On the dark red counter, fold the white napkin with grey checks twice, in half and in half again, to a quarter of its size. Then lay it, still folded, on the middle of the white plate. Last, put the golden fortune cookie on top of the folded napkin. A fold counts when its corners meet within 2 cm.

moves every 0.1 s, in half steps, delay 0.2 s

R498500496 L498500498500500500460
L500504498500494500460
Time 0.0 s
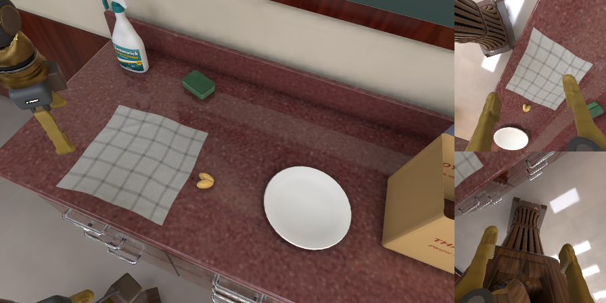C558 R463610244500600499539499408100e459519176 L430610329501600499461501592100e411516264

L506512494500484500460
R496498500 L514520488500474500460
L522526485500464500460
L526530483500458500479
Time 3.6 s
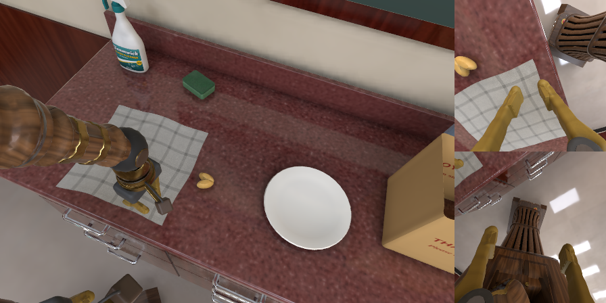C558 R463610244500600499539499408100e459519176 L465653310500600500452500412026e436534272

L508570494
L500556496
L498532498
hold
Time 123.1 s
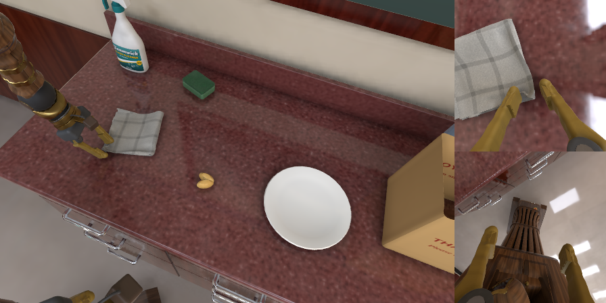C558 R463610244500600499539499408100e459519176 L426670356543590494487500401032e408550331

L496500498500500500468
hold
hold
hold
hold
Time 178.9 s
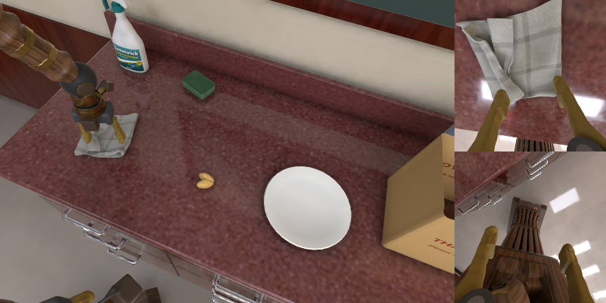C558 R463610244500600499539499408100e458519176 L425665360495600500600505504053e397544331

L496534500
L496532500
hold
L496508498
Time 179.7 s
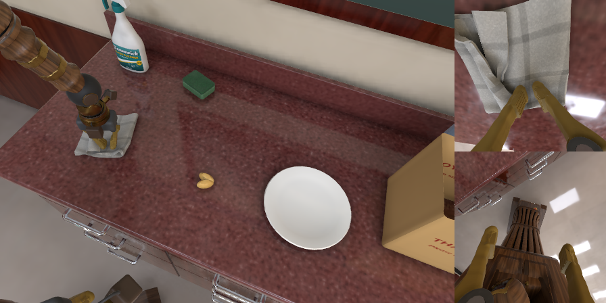C558 R463610244500600499539499408100e458519176 L425672360495600499600505505010e400549334

L436500496500500500540
L426500496500500502540
L438506496500500502540
L462508497500500502540
L480508499500500502539
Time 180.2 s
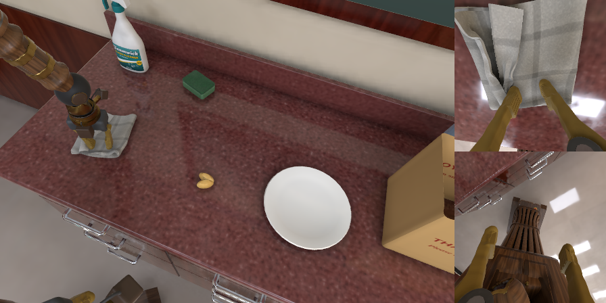C558 R463610244500600499539499408100e459519176 L417671360496600500600504505052e394547334

hold
L494504500
hold
hold
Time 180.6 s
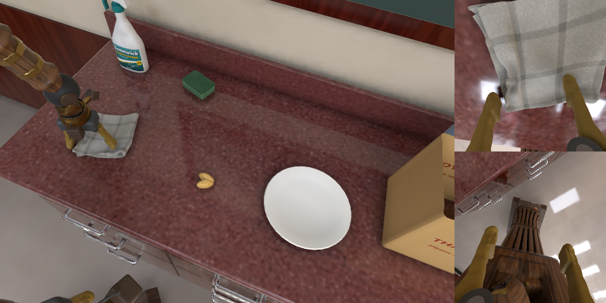C558 R463610244500600499539499408100e459519176 L414672360496600500600504504100e392547334

L494482500500500502500
L494464504500498498500
L491454518500492498500
L485458532500484496500
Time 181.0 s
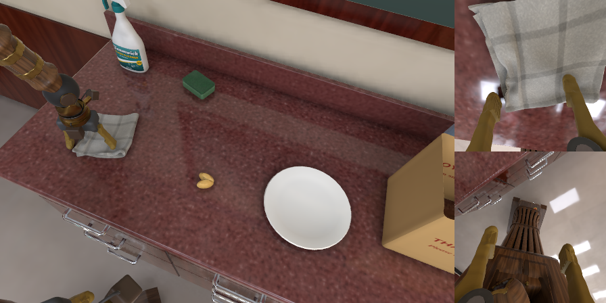C558 R463610244500600499539499408100e459519176 L414671360497600500600504505100e392547334

L479474551500476498500
L476486565500468500500
L474492573500464500500e511536524
L474494575502464500500e515540524
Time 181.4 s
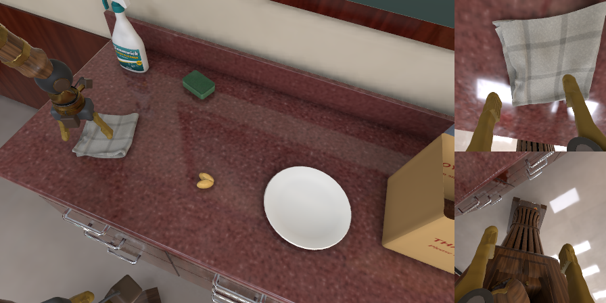C558 R463610244500600499539499408100e459519176 L413665364499600500599501512100e386544333

L474494569502466500500
L476496561502462502500
L481494541500438500500
L491496520502406500500
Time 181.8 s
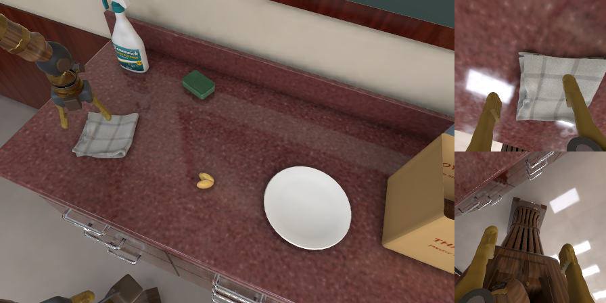C558 R463610244500600499539499408100e459519176 L409664377499600499594501533100e383548336

L496496504502384500500
L498496500502374502500
L496498498500374500500
L496498498500380500500
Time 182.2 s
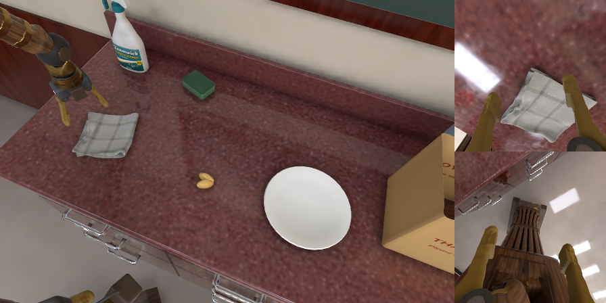C558 R463610244500600499539499408100e458519176 L407664382499600499568502573100e386549337

L496498498500416500500
L496496498500456500500
hold
hold
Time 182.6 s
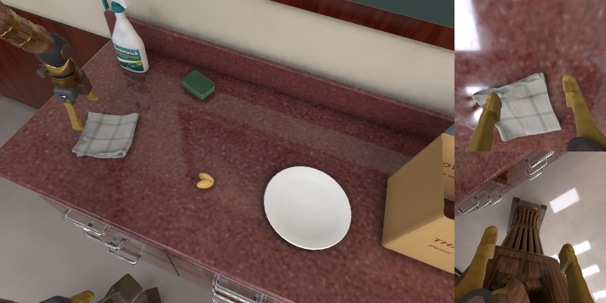C558 R463610244500600499539499408100e458519176 L407664382500600498506502600100e393549336

hold
hold
hold
L498498498500454500460
L498498498500408500460
